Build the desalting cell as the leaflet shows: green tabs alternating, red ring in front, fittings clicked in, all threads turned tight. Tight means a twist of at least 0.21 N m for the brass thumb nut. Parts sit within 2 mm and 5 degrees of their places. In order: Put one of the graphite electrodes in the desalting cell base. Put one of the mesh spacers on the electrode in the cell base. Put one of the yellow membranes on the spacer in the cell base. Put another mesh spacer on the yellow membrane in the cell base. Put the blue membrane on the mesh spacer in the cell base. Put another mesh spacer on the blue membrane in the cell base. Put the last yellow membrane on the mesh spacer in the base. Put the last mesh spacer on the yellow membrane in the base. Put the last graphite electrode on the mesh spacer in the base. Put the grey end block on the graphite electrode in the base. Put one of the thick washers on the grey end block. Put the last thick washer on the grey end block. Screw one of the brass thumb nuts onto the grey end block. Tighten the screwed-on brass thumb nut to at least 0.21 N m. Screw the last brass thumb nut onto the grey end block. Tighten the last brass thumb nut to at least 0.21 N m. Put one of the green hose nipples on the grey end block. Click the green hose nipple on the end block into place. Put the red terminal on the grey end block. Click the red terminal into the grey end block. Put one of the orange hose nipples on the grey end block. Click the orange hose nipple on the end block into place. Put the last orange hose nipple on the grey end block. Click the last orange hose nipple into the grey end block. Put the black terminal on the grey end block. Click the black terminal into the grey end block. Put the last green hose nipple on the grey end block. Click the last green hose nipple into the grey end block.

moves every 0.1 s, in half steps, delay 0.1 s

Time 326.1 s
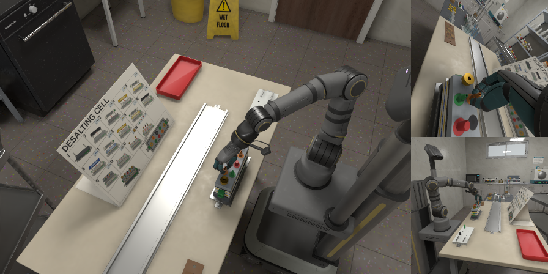C555 R518733382498600500411498455006t512530604i520549605m505548604e612678428

hold
R498502501
hold
hold
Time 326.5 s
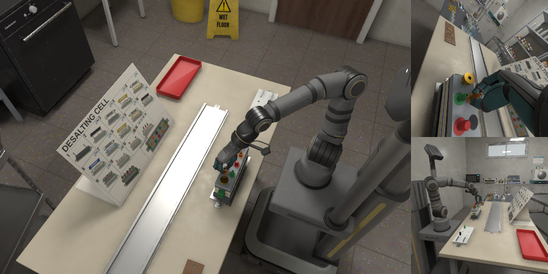C555 R518733382498600500411498455006t512529604i520549605m505548604e612678428

hold
R499504503t501504499i500497499m500499500
R499508503t500501500i500499500
Rt500499500i500501500m500501500
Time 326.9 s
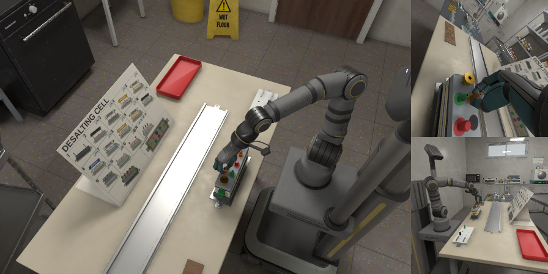C555 R517733382498600500411498455006t512529604i520549605m505548604e612678428

Rt500499500m500502500
Rt500498500i500502500m500503500
R500500500499500498500t500497500i500503500m500503500
R499496498501500497500e493500504
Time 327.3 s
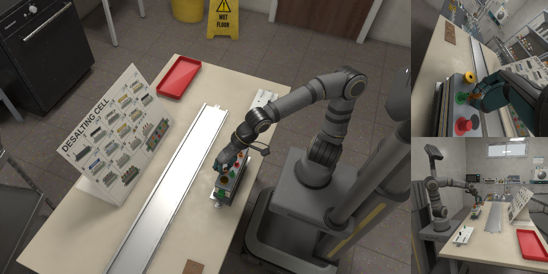C555 R517734382498600500411498455010t512527604i520551605m505550604e612678428

R497490499500500496500i500502500m500503500
R497476499501500497500i500502500
R498464501t501499500m500503501
R500462500
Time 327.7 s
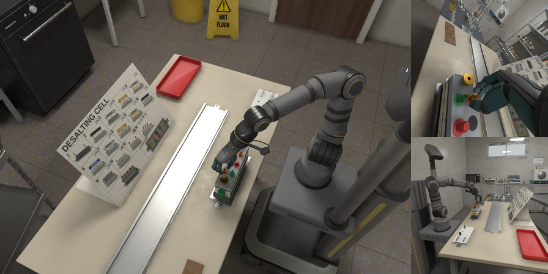C555 R517732382500600500411500455015t512525604i520554605m505553604e611678428

R502472503
R508484514t500499500
R516494523
R515498521
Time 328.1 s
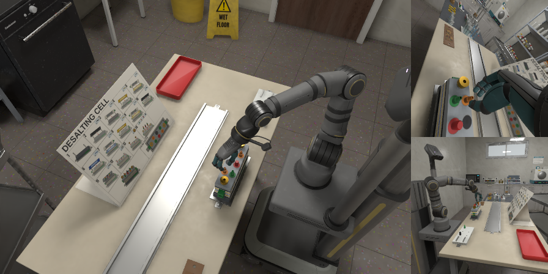C555 R518727382500600500411500455017t513525604i520554605m505554605e612678429

R508500514
hold
hold
hold
R500502500
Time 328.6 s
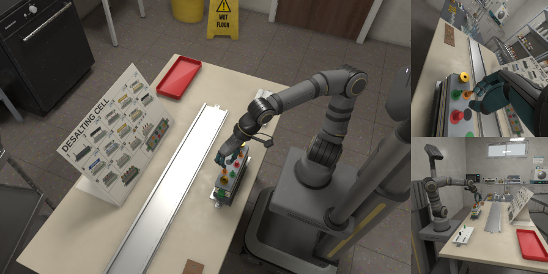C555 R520727385500600500411500455017t513524604i520554605m505554605e614679431

R500506500
R500510500
R499514503
R499520503
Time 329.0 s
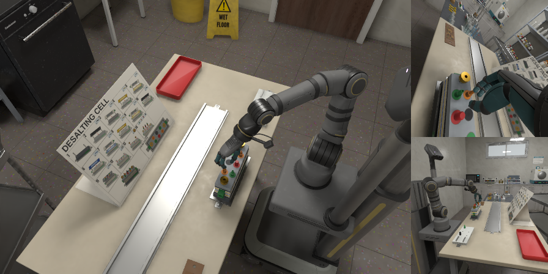C555 R520728385500600500411500455017t513524604i520554605m505554605e614679431

R499526503
Ri500502501
R502522503502500496500
R502512503i500504502
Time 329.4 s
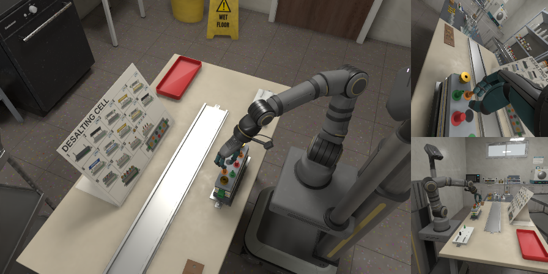C555 R519729385498600499411498455016t513524604i520552604m505554605e614679431

R502504503i501505502
R500496504i501504502
R498492501i501503502
R489490490
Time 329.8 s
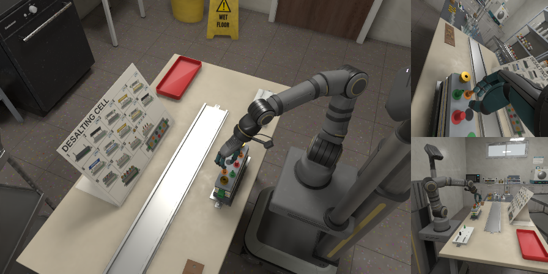C555 R520728385499600500411499455018t513524604i520555605m505554605e614679431

R482496478
R484516481i499498499
R491538489
R497540499
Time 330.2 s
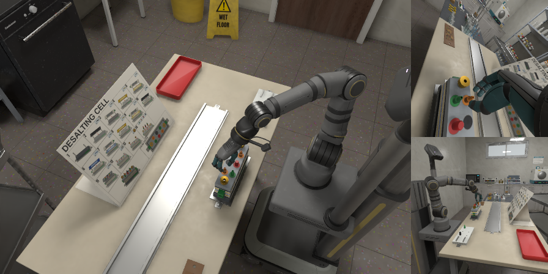C555 R518728382500600500411500455018t513524604i521557606m505554605e612678428

R498530501
R499516503
hold
hold
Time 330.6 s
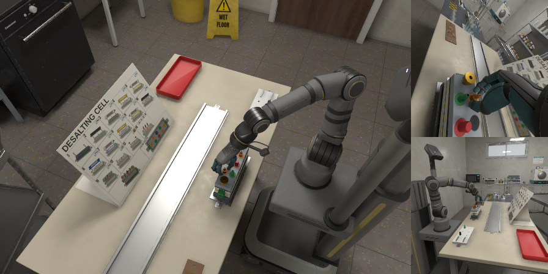C555 R517734382500600500411500455018t513524604i520555606m505554605e611677427

hold
R500500500t500502500i500497500m500497500
R500502500t500504500i500494500m500495500
Rm500495500
Rt500504500i500495500m500495500
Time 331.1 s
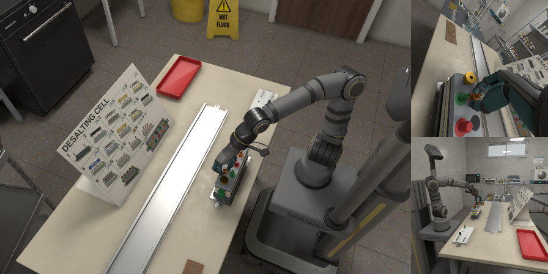C555 R517734382500600500411500455012t513526604i520551606m505551605e611677427

Rt500503500
Rt500499500m500499500
Rt500503499i500497499m500498499
Rt501508498i499495498m500496498
R499496503t501510497i499495498
R499492503m499496498e498502508
Rt501507498
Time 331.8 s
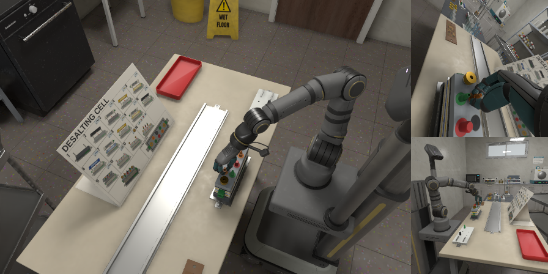C555 R517734382500600500411500455006t513529604i520548605m506548605e611677427

R498492501t501507498m499495498
Rt501509497i499494498
Rt501510497
hold
Rt500508498i499496499m500497499
Rt500503499i500499499m500499499
R501498502t500499500i500501500m500501500
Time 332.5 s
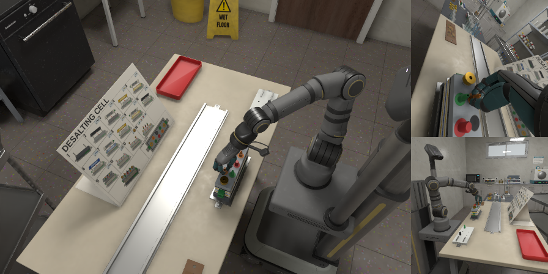C555 R517734382500600500411500455006t513529604i520547605m505547605e611678428

R501500502t500499500i500502500m500502500
Rt500498500i500502500m500502500
Rt500498500i500503500m500503500
Rt500494500i500507500m500507500
R498500501t500489500i500512500m500512500
R499492503t500491500i500511500m500511500
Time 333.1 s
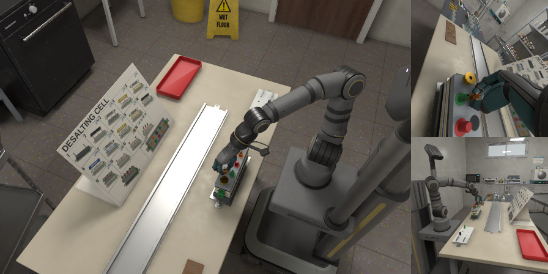C555 R517734382500600500411500455013t513525605i520551605m505551605e611678428

R503468510500504500500
R510448522500508500500
R527450554500516500500m501501500
R546468587500522500500
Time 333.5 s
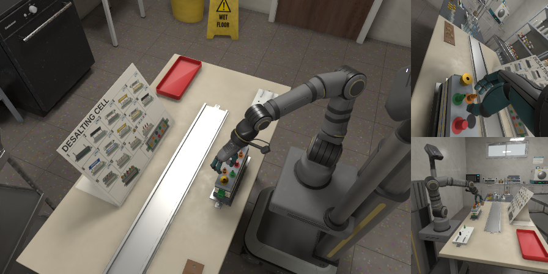C555 R518730383500600500410500457032t513517604i520562605m505562605e612678429

R558486610500528500500e583540546
R563496619500528500500
R563500619499530498500
R564500620501528497500
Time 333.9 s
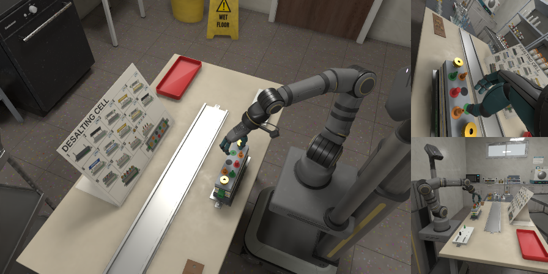C555 R527726400499600500405499470033t512516604i521562605m506562605e625684436

R564500618501530497500
R563500619502528499500e577548501
R563502619502530499500e570548496
R564500620502528499500
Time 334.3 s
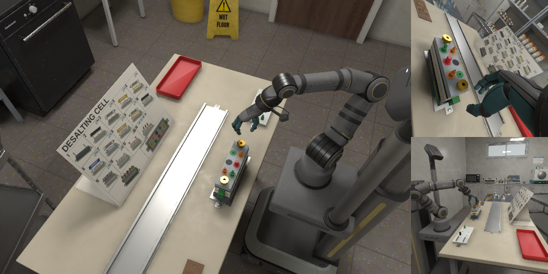C555 R536726417499600499401499485033t512516604i521562605m506562605e640692437

R564502620501530497500
R564500620501528497500
R563500619501530497500e541530478
R563500619502530499500e534526483
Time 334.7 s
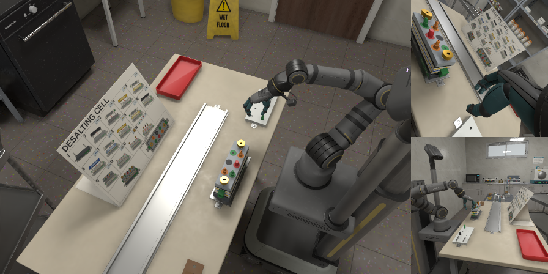C555 R547726438499600500400499502033t512516604i520562605m506562605e650700435

R563504619502530499500e527522482
R560510618502530499500e522514482
R559526612502532499500e518512480
R552544601502534499500e518516487
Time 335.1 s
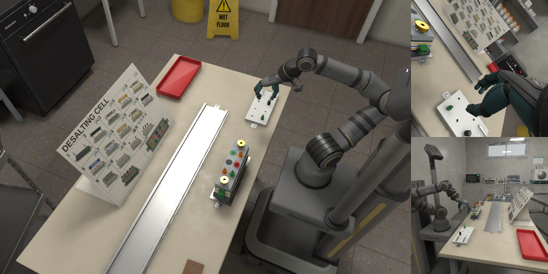C555 R560726461499600500402499522033t512516604i520562605m506562605e656704432

R543568581501534497500e519524493
R530584559499532498500e519524493
R516588535500524500500e518524494
R505576516502516499500e513518495
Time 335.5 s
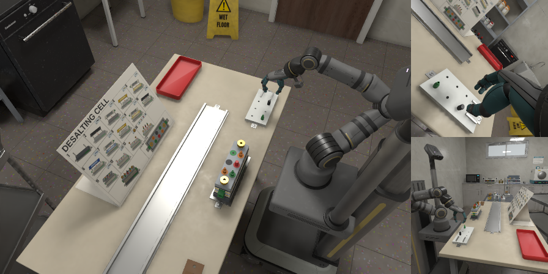C555 R568736476500600500409500541033t512516604i520562605m506562605e659708430

R500550504502508499500e507510496
hold
hold
hold
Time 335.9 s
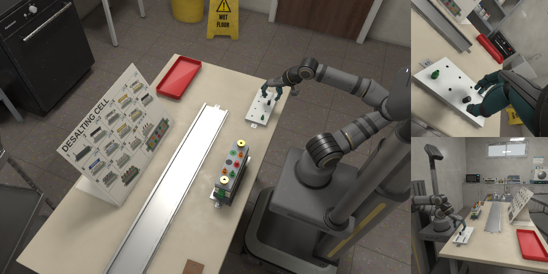C555 R569746478500600500412500547033t512516604i520562605m506562605e661710429

hold
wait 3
R496518500t500503500i499497500m500497500
R496534500t500509500i499491500m500492500
R496540500t500512500i500488500m500488500
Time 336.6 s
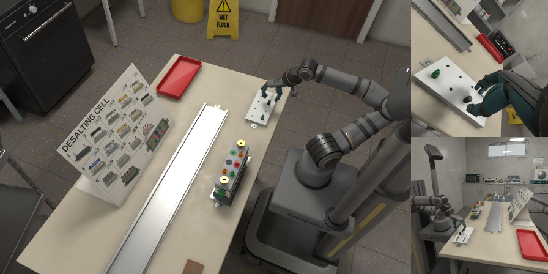C555 R569748477500600500412500547031t513517605i520561605m506561605e661710429

R497532502t500512500i500488500m500489500
R498520501t500503499i500498499m500499499
R498512501t501507498i499496499m499497499
Rt500501500i500499500m500499500
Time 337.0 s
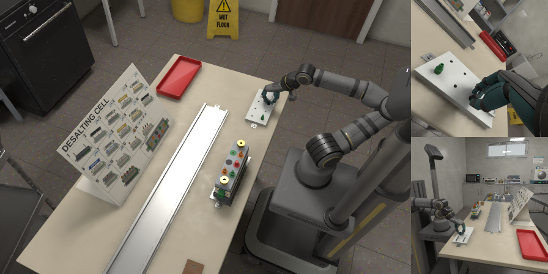C555 R568753478500600500412500547009t513528605i520550605m506550605e661710429

Rt500504499i500496500m500496500
Rt501507498i500495499m500496499
Rt501506498i499497499m500497499
Ri499497499
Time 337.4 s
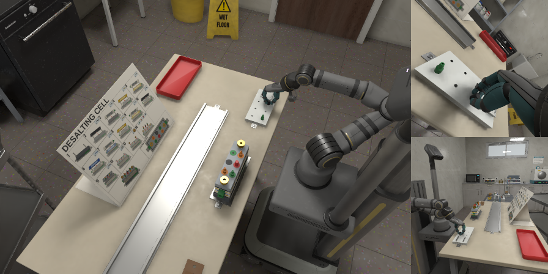C555 R568753478500600500412500547006t513530604i520549605m505549605e661710429

hold
R498494501
R498486501
R498456501500496500500e499502505
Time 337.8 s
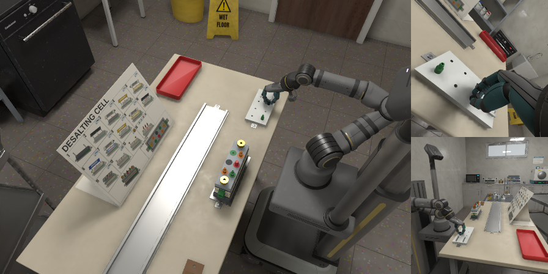C555 R568753478500600500412500547006t513530604i520549605m506549605e661710429

R497424499500492500500e495502512
R494392494500482500500e488500523
R490376483500474500500e480492530
R475382457499466498500t500507499i499496499m500497499e475486536
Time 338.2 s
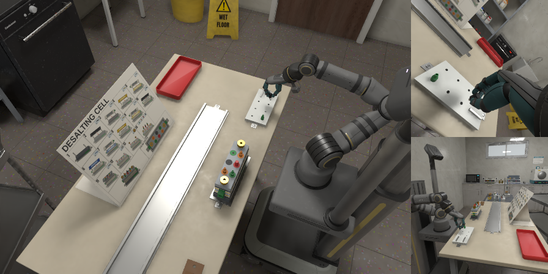C555 R568742477500600500410500543006t513530604i520549605m506549605e660710431

R460398431499462498500t501507498
R446430404499462498500t501508497i499495498
R438460390500464500500t501508497m499496498e472482523
R432484380498466501500e471482522
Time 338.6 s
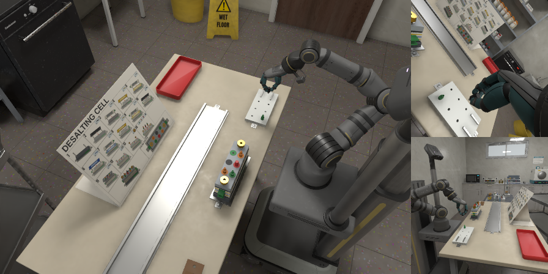C555 R561723465501600501402500521006t513530604i520549605m506549605e655707436

R430496376498468501500e468480524
R430500376498468501500e460474523
R430502376498468501500e453468523
R430502376498470501500e444462519
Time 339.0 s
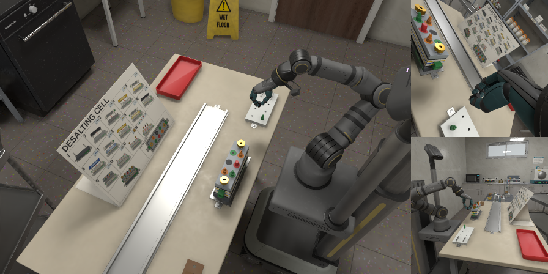C555 R550721443500600501400500501005t513530604i520548605m505549605e650703440

R429502375498470501500e436458517
R429502375498470501500e428454512
R429502375498470501500e420452505
R430502376498470501500
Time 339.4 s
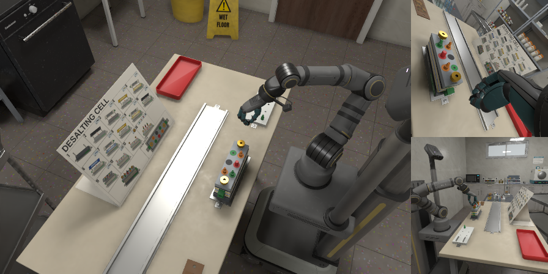C555 R539721424500600501401500485005t513530604i520548605m505549605e639696443

R430504376498470501500
R432510380498468501500
R437520389498468501500e412460477
R452538419498474501500e434476486
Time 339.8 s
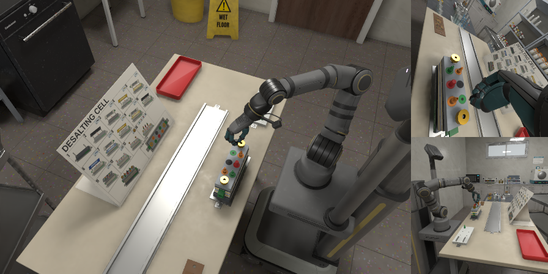C555 R526722400501600500406501465005t513530604i520548605m505549605e624686441

R473552453498482501500
R487544482498490501500
hold
Rt500504499i500497499m500499500
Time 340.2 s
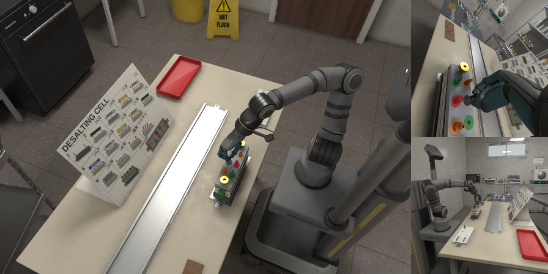C555 R521729392501600500411501455005t513530604i520548605m505549605e615683439

hold
hold
Rt501505499m500498499
hold
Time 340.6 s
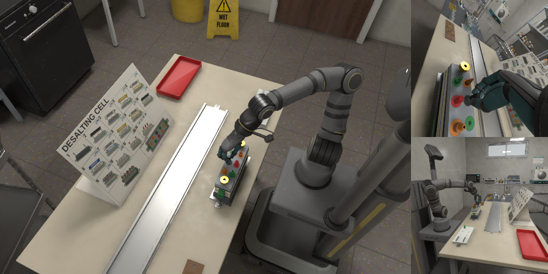C555 R521730392500600500411500455006t512530604i520548605m505549605e615683439

hold
R501502502498500504500
R504502502495500507500
R502504503
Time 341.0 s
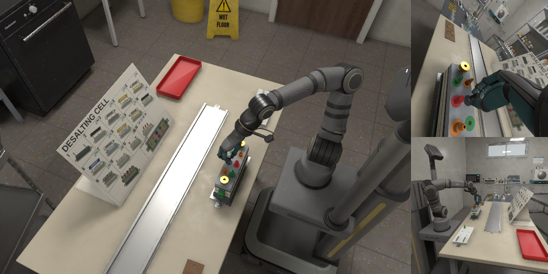C555 R521730392499600499411499455006t512530604i520548605m505549605e615683439

R502504503
R498504501
R498504501
R498504501i499496499
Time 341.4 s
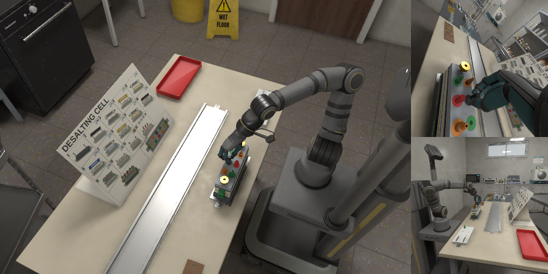C555 R522731392497600498411496455006t512530604i520548605m505549605e616684440

hold
R498502501
R500502500
hold
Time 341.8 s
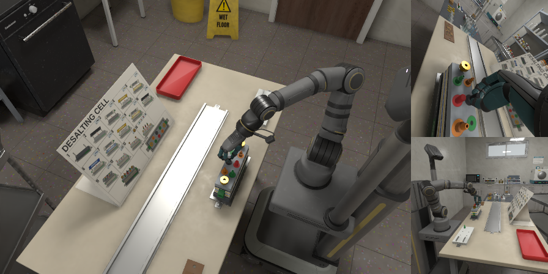C555 R522731392497600498411496455006t512530604i520548605m505549605e616684440

R501502502
hold
hold
R499502503
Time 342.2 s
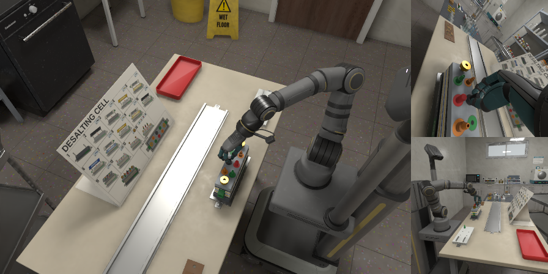C555 R522732392497600498411496455006t512530604i520548605m505549605e616684440

R498504501
hold
hold
hold
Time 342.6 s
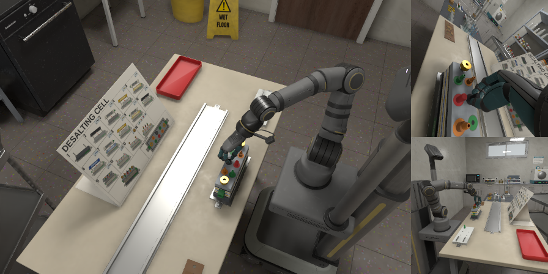C555 R522732392497600498411496455006t512530604i520548605m505549605e616684440

R499504503t501504499i499497499
R499506503t500501500i500499500m500499500
R498506501t500499500i500501500m500501500
Rt500499500i500501500m500502500
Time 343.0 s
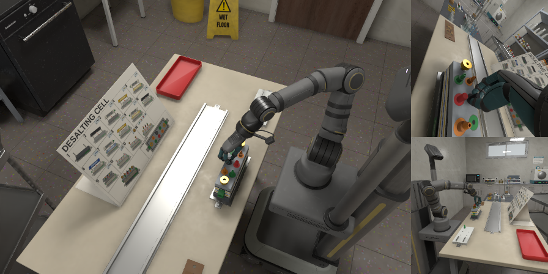C555 R522733392497600498411496455007t512529604i520549606m505549605e616684440

R500502500t500498500i500502500m500502500
Rt500498500i500503500m500503500
R498496501503500498500t500496500i500504500m500503500
R497492499504500495500t500497500i500504500m500503500
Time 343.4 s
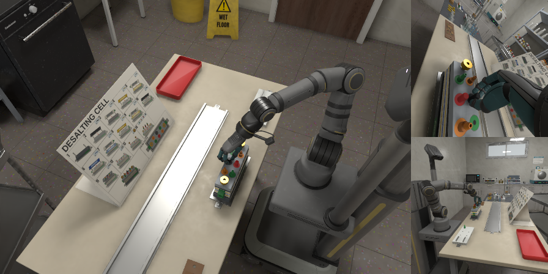C555 R522733392497600498411496455012t512527604i520551605m505552605e616684440

R497482499504500495500
R498476501502500496500
R499474503
R502480503
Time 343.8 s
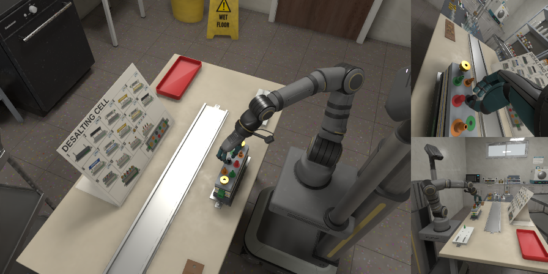C555 R521730392499600500411500455017t512524604i520554605m505554605e615683439

R508488514
R516494523
R515498521
hold
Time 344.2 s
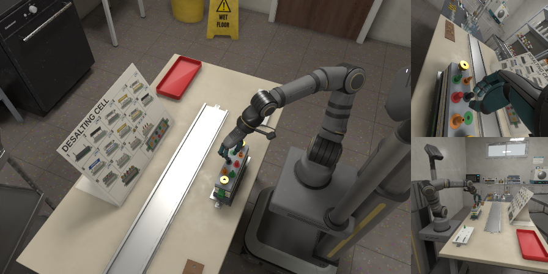C555 R523728394500600500411500455017t512524604i520554605m505554605e617684440

hold
hold
R498502501
R498506501
R500510500
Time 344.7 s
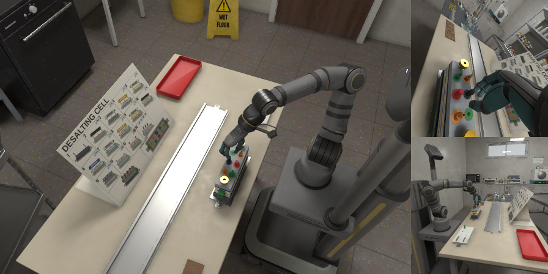C555 R524728395500600500411500455017t512524604i520554605m505554605e618685440

R501514502e500504507
R501520502
R501526502
R501526502
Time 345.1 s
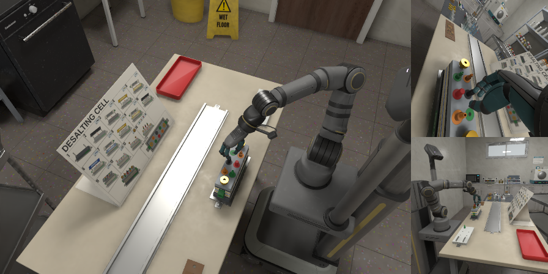C555 R524729395499600500411499455016t512524604i520553605m505554605e618685441

R501522502i500502501
R502514503
R502504503i500503501
R502496503i500503502
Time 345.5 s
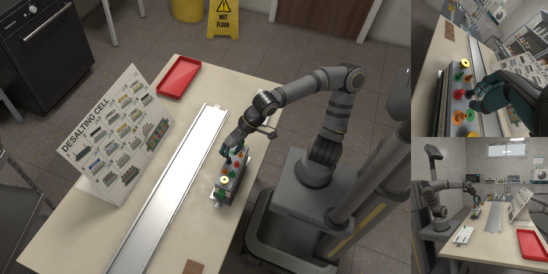C555 R524730395498600499411498455016t512524604i520553604m505554605e618685441

R498492501
R489490490i500502501
R481494479i500501500
R483510480i500499499
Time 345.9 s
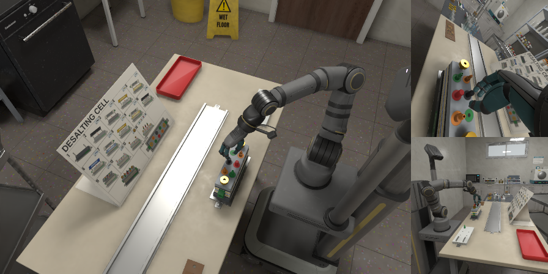C555 R523728394500600500411500455018t512524604i520556606m505554605e617685441

R491526489
R499530498
R499524503
R498514501
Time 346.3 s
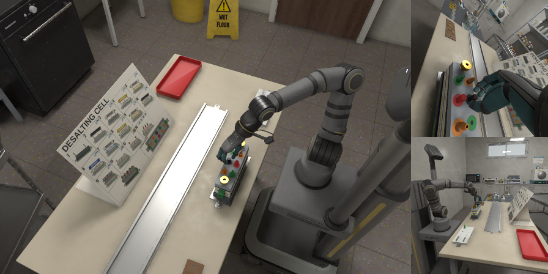C555 R522732392500600500411500455017t512524604i520555605m505554605e615683438

hold
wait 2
Rt501503500i500498500m500498500
R501502502t501505500i500495500m500495500
hold
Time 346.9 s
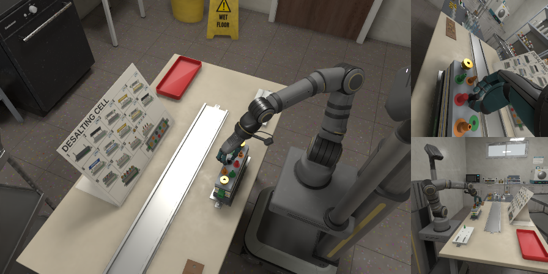C555 R521733392500600500411500455017t512525604i520555605m505554605e615683438

Rt500504500i500495500m500495500
R498500501t500501500i500499500m501500500
Rt500505498i500499499m500499499
Rt501509497i499497499m500497498
Rt501510497i499497499
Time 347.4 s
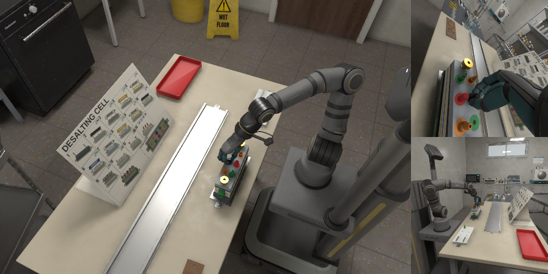C555 R522734392500600500411500455007t513529604i520549605m505549605e615683438

R498496501t501510497i499496499m500496499
R498492501
hold
R498492501i500496499m500496498
Rt500510497
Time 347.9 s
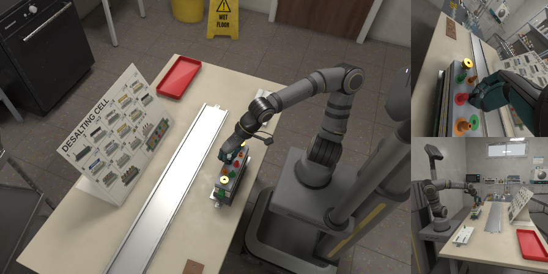C555 R522733392500600500411500455006t513529604i519549605m505548605e615683438

Rt500511497i499495499
hold
Rt500508498i499497499m500497499
R498498501t500503499i500499499m500499499
Rt500499500i501501500m500501500
R500500500i500502500m500502500
R500502500t500499499i500502500m500502500
Rt500498499i500503500m500503500
